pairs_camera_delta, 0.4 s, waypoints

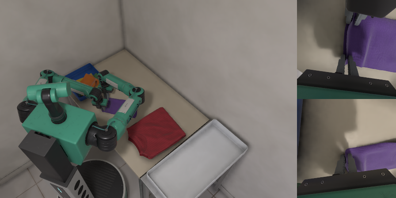R -329 -4 1940, 1 82 58, 98 11 -18, 9. L -347 76 1879, 10 54 84, 98 11 -19, 9. Base. Camera 1543, 0 -61 -79

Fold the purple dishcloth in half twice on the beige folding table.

R: position x=+4 y=+3 z=+4 rotation rx=+1.1 ry=-1.3 rz=+1.5 grip=-3 | L: position x=+3 y=+3 z=+3 rotation rx=+0.0 ry=-2.8 rz=+2.8 grip=-2 | base forward=+0 left=+0 turn_left=+0.0
